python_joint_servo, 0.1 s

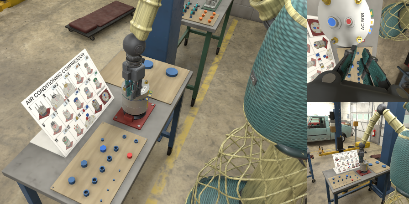R joints 135 2 14 118 157 20 161, 633 -104 208, 0 6 -100, -77 64 4, 19. Torso joints 831. Camera 567 762 991, -2 -72 -69, -100 -4 7
arm.servo_j([2.359, 0.032, 0.242, 2.056, 2.733, 0.342, 2.807])
arm.gripper.move(0.019)
torso.move(0.831)

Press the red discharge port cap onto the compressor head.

arm.servo_j([2.279, -0.027, 0.319, 2.012, 2.583, 0.340, 2.638])
